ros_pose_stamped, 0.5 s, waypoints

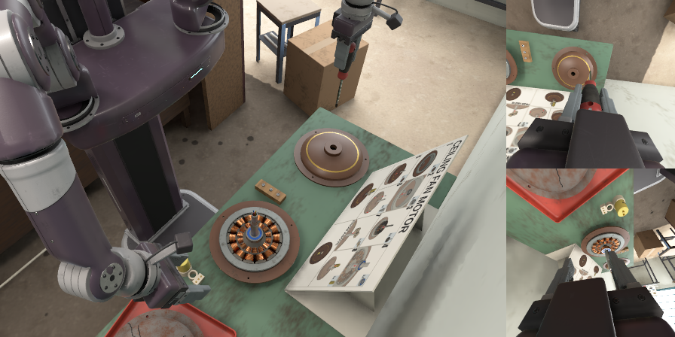R 423 -246 194, 13 51 -85, -97 26 0, 66. L 361 372 270, 0 0 -100, 5 100 0, 33. Base. Camera 676 -379 865, -38 47 -80, 78 63 0
right_pose: {position: {x: 0.4226, y: -0.2463, z: 0.1938}, orientation: {x: -0.585, y: 0.763, z: 0.169, w: 0.216}}
right_gripper: {position: 0.0664}
left_pose: {position: {x: 0.3610, y: 0.3717, z: 0.2700}, orientation: {x: 0.027, y: 1.000, z: -0.002, w: 0.000}}
left_gripper: {position: 0.0332}
base: {forward: 0.0000, left: 0.0000, turn_left: 0.000}

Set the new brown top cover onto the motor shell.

right_pose: {position: {x: 0.4224, y: -0.2467, z: 0.1937}, orientation: {x: -0.585, y: 0.763, z: 0.169, w: 0.217}}
left_pose: {position: {x: 0.3610, y: 0.3713, z: 0.2705}, orientation: {x: 0.027, y: 1.000, z: -0.002, w: 0.001}}
left_gripper: {position: 0.0234}
base: {forward: 0.0000, left: 0.1028, turn_left: -0.002}
